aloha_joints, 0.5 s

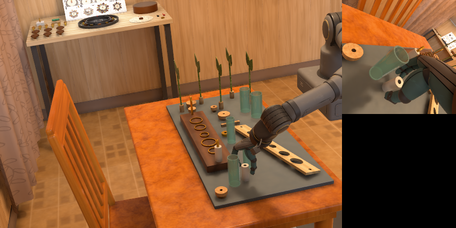R joints -85 97 -79 70 55 67 81, 472 283 55, 0 0 -100, 57 -82 0, 44, tips 13 11 104, 18 67 105, 3 68 105. Torso joints 576. Base. Camera 752 1483 845, -6 -90 -43, -99 12 -11
[-1.490, 1.685, -1.381, 1.230, 0.962, 1.176, 1.409, 0.54, 0.013, 0.011, 0.104, 0.018, 0.067, 0.105, 0.003, 0.068, 0.105, 0.576, 0.000, 0.000, 0.000]

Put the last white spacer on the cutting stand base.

[-1.485, 1.691, -1.378, 1.220, 0.963, 1.173, 1.416, 0.45, 0.013, 0.017, 0.104, 0.017, 0.062, 0.105, 0.003, 0.063, 0.105, 0.576, 0.000, 0.000, 0.000]
